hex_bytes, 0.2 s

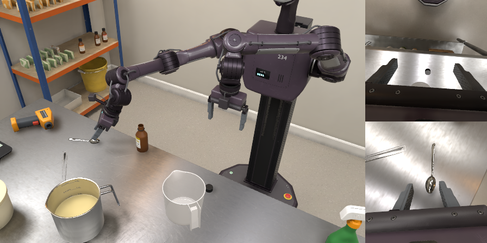R -340 843 1046, -55 83 0, -3 -2 100, 50. L 162 690 929, 0 100 0, 85 0 -52, 110. Camera 1804, 1 60 80, 100 -1 0

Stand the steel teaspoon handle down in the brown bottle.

81D83A80F7498859798C5800800800800800800000
